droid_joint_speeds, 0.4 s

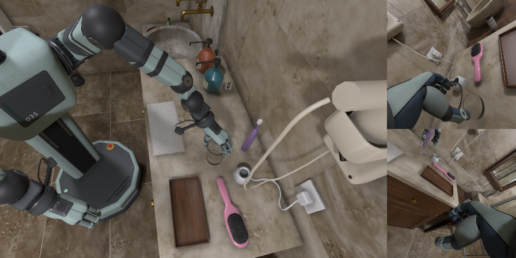R joints 132 43 58 139 57 21 -14, 428 -140 119, 4 2 -100, 97 25 4, 50, tips 12 8 105, 18 71 106, 4 71 105, -10 71 102. L joints 132 -9 -23 96 -23 9 8, 627 246 105, 14 -2 -99, -99 -1 -14, 61, tips 13 -3 105, 18 -75 105, 3 -77 105, -11 -74 102. Torso joints 679. Camera 698 -86 737, -24 48 -84, 84 54 7

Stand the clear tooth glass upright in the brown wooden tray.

[0.00, 0.00, 0.00, 0.00, 0.00, 0.00, 0.00, 0.37, 0.000, 0.000, 0.000, 0.000, 0.000, 0.000, 0.000, 0.000, 0.000, 0.000, 0.000, 0.000, 0.06, 0.00, -0.01, -0.01, -0.02, -0.07, 0.00, 0.43, -0.004, 0.001, 0.002, 0.000, 0.000, 0.000, 0.001, 0.001, 0.002, 0.000, 0.003, 0.000, 0.000]
